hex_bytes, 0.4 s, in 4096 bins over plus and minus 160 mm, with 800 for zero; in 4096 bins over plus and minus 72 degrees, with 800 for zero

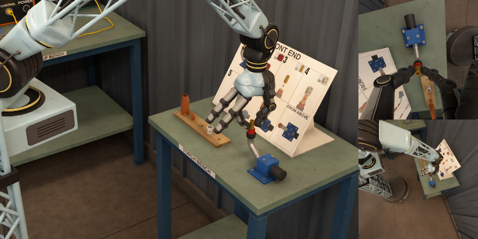R 225 879 1471, 0 100 0, -95 0 -33, 12, tips 0 -20 176, 30 124 158, 0 16 179, -30 125 157. Base. Camera 1880, 0 51 86, 100 -1 0

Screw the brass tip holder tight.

7F98048087FD806B29FFF80090278280078186780068272980079B853800800800
